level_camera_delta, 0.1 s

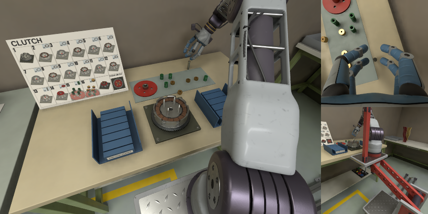R 163 412 758, -54 84 -5, -7 1 100, 28, tips 19 -22 147, 18 22 146, -18 22 146, -18 -22 146. Base. Head -19 49. Camera 1373, 0 76 65, 100 0 0

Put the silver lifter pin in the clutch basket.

R499500501501500500501t500500499i500500501m500500500r500500500 B500500500
